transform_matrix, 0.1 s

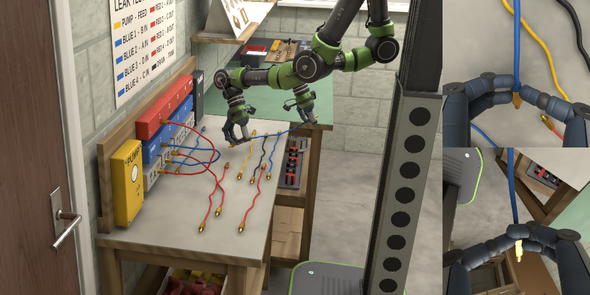R 226 -194 923, -18 -45 -88, 55 -79 29, 0, tips 0 -9 127, 12 -2 127, -12 12 132. L 469 50 898, 4 -3 -100, -77 64 -6, 5, tips 0 12 127, 12 -10 131, -12 -11 130. Base. Camera 189 1709 1614, 18 -90 -40, -98 -21 2
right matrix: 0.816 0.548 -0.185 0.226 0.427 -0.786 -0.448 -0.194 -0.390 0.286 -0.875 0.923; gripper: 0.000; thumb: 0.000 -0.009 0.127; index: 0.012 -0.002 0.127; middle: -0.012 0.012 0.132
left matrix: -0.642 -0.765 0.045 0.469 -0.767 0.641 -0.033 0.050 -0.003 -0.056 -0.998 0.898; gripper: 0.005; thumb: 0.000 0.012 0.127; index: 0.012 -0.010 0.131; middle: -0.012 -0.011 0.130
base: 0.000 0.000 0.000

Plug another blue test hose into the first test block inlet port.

right matrix: 0.808 0.562 -0.178 0.227 0.441 -0.776 -0.450 -0.194 -0.391 0.285 -0.875 0.923; thumb: 0.000 0.000 0.121; index: 0.012 -0.006 0.124; middle: -0.012 -0.001 0.124
left matrix: -0.642 -0.764 0.061 0.469 -0.767 0.641 -0.042 0.050 -0.007 -0.074 -0.997 0.899; gripper: 0.000; thumb: 0.000 0.006 0.124; index: 0.012 -0.002 0.127; middle: -0.012 -0.004 0.127
